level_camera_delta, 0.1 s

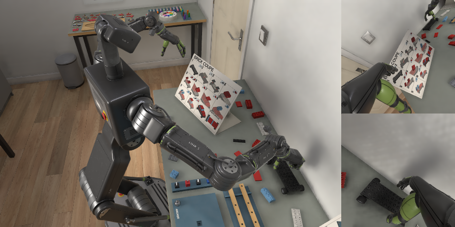R 467 977 691, 0 100 0, 99 0 16, 82, tips 15 -2 124, 23 95 125, 6 95 125, -10 40 66, -22 39 59. L -26 736 1291, 0 100 0, -99 0 14, 96, tips 15 12 123, 21 -106 124, 4 -106 125, -13 -107 122, -28 -104 102. Base. Camera 1061, -3 68 74, 100 5 0

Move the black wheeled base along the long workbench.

R501507502500500500499t500500500i501500500m500500500r500500500l500500501 L500500500 B500500500
